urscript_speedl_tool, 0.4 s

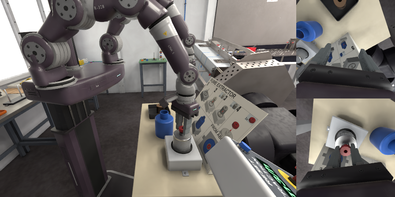R 123 345 464, -1 100 0, -52 -1 85, 30. L 204 255 777, 0 100 -1, 74 1 68, 82. Base. Camera 1348, -2 41 91, 100 4 0

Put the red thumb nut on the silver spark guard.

speedl(in_tool([0.000, 0.000, 0.001, 0.01, 0.01, 2.02]), a=5) # right
rq_move(200) # right
speedl(in_tool([0.000, 0.000, 0.000, 0.00, 0.00, 0.00]), a=5) # left
rq_move(32) # left
set_base([0.000, 0.000, 0.000])
